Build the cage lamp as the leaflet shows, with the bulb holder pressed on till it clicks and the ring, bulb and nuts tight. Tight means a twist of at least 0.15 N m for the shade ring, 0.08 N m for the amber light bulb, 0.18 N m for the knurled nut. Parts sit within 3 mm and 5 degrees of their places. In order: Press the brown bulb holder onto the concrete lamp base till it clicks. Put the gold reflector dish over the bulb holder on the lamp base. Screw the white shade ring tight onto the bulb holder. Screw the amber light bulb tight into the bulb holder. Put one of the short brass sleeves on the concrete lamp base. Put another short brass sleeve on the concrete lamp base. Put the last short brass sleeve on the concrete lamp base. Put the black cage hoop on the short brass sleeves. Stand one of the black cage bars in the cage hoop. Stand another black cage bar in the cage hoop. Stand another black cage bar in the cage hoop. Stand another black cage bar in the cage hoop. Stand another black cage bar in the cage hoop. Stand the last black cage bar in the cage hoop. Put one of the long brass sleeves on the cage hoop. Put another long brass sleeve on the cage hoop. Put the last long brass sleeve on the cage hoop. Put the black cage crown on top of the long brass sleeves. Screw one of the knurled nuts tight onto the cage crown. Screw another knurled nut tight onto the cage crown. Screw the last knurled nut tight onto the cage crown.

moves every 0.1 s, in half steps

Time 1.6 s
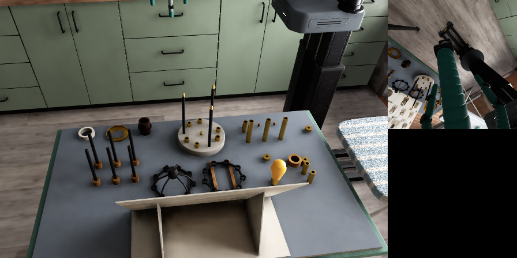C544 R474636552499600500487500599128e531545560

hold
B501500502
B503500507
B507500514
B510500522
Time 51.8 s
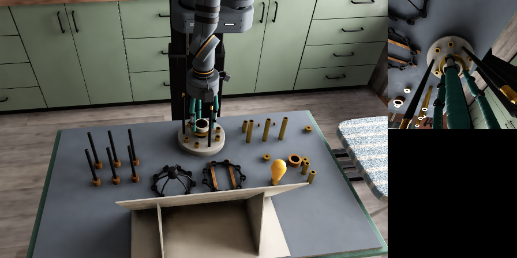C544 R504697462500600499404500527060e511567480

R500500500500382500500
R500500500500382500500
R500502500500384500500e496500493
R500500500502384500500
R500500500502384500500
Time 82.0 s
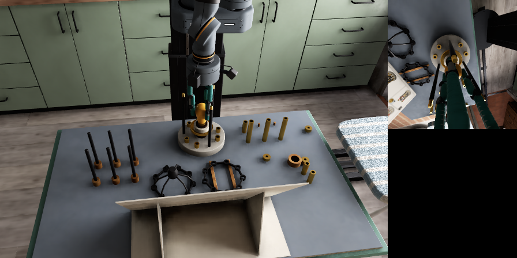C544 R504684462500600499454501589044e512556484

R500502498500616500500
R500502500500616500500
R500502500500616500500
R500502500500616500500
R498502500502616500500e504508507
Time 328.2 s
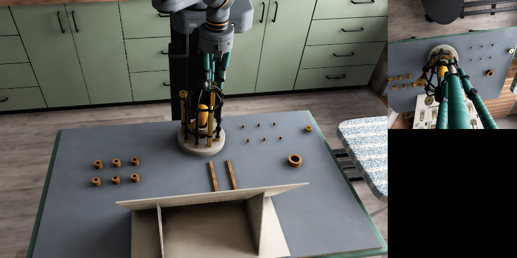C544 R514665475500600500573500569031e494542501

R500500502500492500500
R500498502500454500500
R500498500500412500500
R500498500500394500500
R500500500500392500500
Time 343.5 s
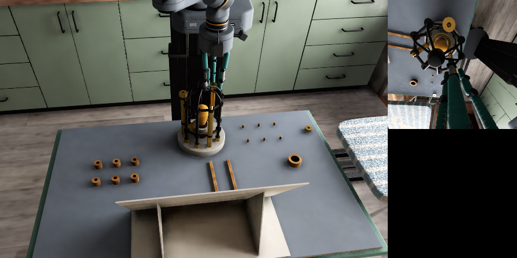C544 R514665475500600499407500537031e495541501

R500500500500392500500
R500500500500392500500
R500500500500390502500
R500500500500390502500
R500500500502398500488
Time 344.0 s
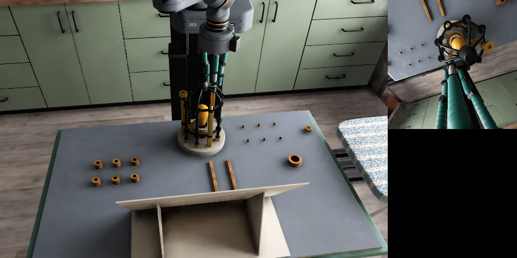C544 R514665475500600499415499448031e495541501

R500500500502436500500
R500500500500478500500
hold
hold
hold
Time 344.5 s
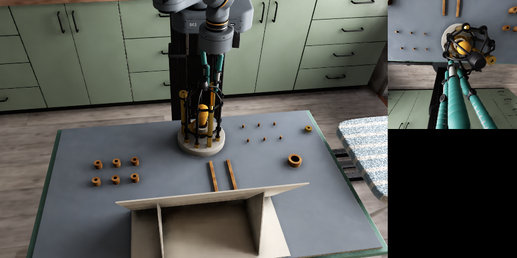C544 R514665475500600499441500419024e495541501

R502500500500508500494e498502502
R502502500500542500500e497506503
R502502500500578500500
R502502500500596500500
R502502498500598500500
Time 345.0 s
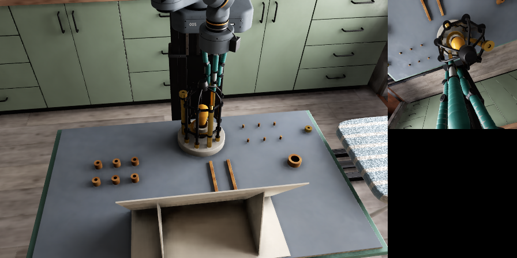C544 R514665475500600500410500457023e495542501

R502502498500598500500
R500502498498600500500
R500502498498600500500
R500502498498600500500
R500502498498600500500
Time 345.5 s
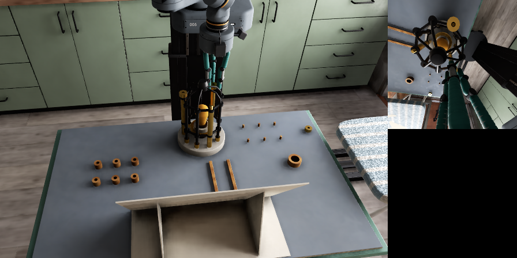C544 R514665475500600500412500547023e495542501

R500502498498598500500
R500502498498598500500
R500502498498594500500
R500502498498572500500
R500502498500550500500
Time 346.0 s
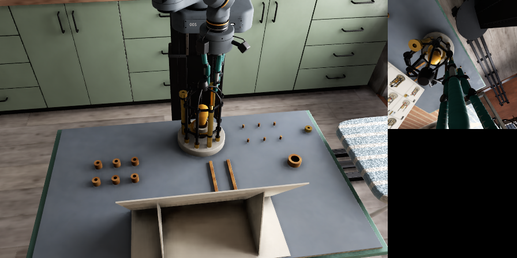C544 R514665475500600500477500597023e495542501

R500502498500538500500
R500502498500536500500
R500502498498536500500
R500502498498534500500
R500502498500534500500
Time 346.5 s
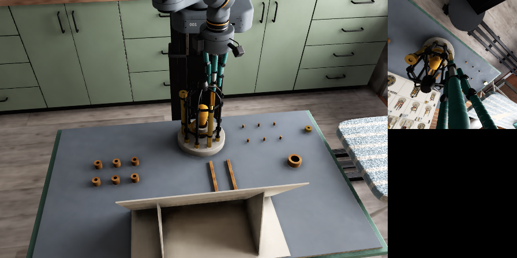C544 R514665475500600499507501600023e495542500

R498502500500536500500
R498502500500536500500
R500502500500536500500
R500502500500538500500e495502505
R500502500500538500500
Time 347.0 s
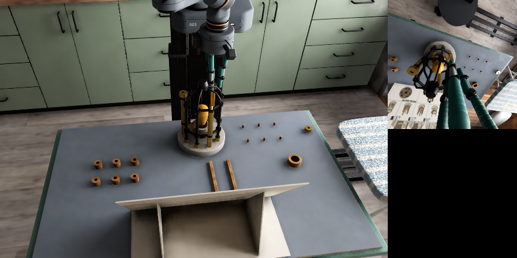C544 R514665475500600500538501593024e495542501

R500502500500538500500
R500502500500538500500
R500502500500536500500
R500502500500534498500
R502502500500524500500
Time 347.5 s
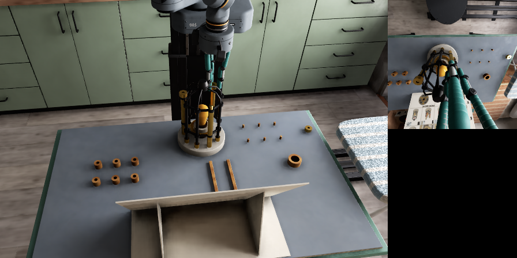C544 R514665475500600500567500574024e494542501

hold
hold
hold
R502500498500502500515
R502500498500502500507
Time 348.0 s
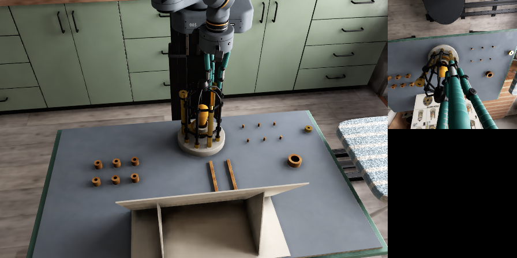C544 R514665475500600500571500571025e495542501

hold
R500502502
hold
hold
hold
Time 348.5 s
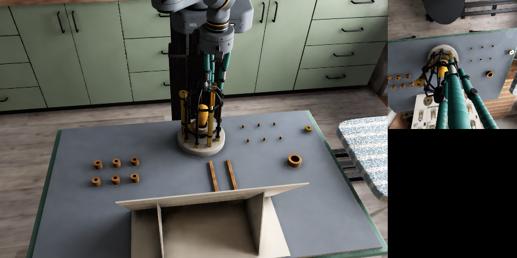C544 R514666475500600500571500570031e495542501

R500486500
R500468500
R500442500
R504424501500496500500
R520430499500488500500
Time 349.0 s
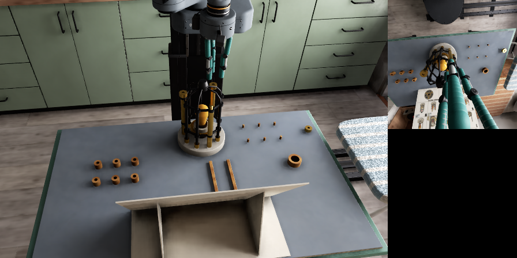C544 R514654475500600499570500571031e490537508

R541450499500480500508
R565490497500468502500
R585528497502458502500
R596548496502454500500
R596554496500454500500
